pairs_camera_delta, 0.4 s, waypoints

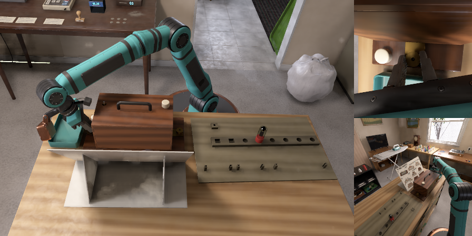R -350 33 1198, 38 53 76, 27 72 -64, 25. Camera 954, 5 -69 -72

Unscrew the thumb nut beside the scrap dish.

position x=+1 y=+1 z=+0 rotation rx=+0.4 ry=-16.8 rz=-18.4 grip=+15
